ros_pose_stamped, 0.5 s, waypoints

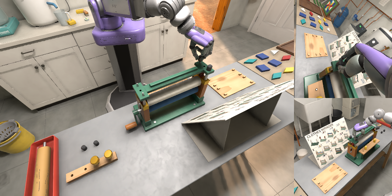R 500 456 256, 3 10 -99, 37 92 11, 7, tips 15 36 121, 24 63 123, 6 54 122, -8 29 64, -17 31 57. Base. Camera 991 240 586, -65 -4 -76, 2 100 -7
pose: {position: {x: 0.4999, y: 0.4556, z: 0.2558}, orientation: {x: 0.188, y: 0.981, z: 0.052, w: 0.006}}
gripper: {position: 0.0073}
thumb: {thumb_x: 0.0148, thumb_y: 0.0361, thumb_z: 0.1214}
index: {index_x: 0.0239, index_y: 0.0629, index_z: 0.1228}
middle: {middle_x: 0.0064, middle_y: 0.0538, middle_z: 0.1223}
ring: {ring_x: -0.0077, ring_y: 0.0290, ring_z: 0.0641}
little: {little_x: -0.0171, little_y: 0.0312, little_z: 0.0566}
base: {forward: 0.0000, left: 0.0000, turn_left: 0.000}

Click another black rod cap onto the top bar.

pose: {position: {x: 0.5000, y: 0.4574, z: 0.2590}, orientation: {x: 0.187, y: 0.981, z: 0.037, w: 0.019}}
gripper: {position: 0.0000}
thumb: {thumb_x: 0.0171, thumb_y: 0.0503, thumb_z: 0.1162}
index: {index_x: 0.0215, index_y: 0.0495, index_z: 0.1190}
middle: {middle_x: 0.0065, middle_y: 0.0526, middle_z: 0.1218}
ring: {ring_x: -0.0079, ring_y: 0.0292, ring_z: 0.0631}
little: {little_x: -0.0165, little_y: 0.0312, little_z: 0.0576}
base: {forward: 0.0001, left: -0.0003, turn_left: 0.000}
